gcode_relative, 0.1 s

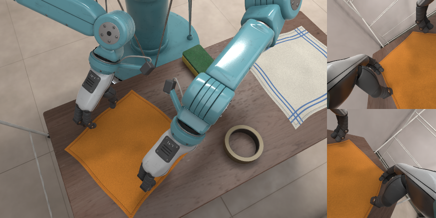R 501 70 547, 0 0 -100, 92 -40 0, 54, tips 15 13 124, 21 81 125, 4 81 125. L 581 251 547, 0 0 -100, -92 40 0, 54, tips 15 -13 124, 21 -81 125, 4 -81 125. Camera 711 302 1099, -44 -15 -89, -32 95 0

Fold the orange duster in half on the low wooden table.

T1 G91 G1 X0.2 Y-0.8 Z-4.6 A0.0 B0.0 C0.0 S53.8
T2 G91 G1 X0.7 Y0.2 Z-4.5 A0.2 B-0.1 C-0.3 S54.1
